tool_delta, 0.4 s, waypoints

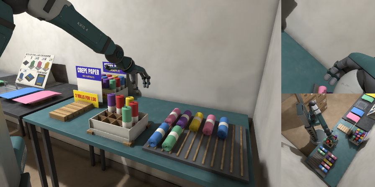R 5 254 834, 24 97 10, 62 -23 75, 45, tips 15 17 124, 21 76 125, 4 77 126. Base. Camera 432, 0 32 95, 100 0 0

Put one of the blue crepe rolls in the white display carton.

R437516513502512531501t500499500i500499500m500500500 B500500500
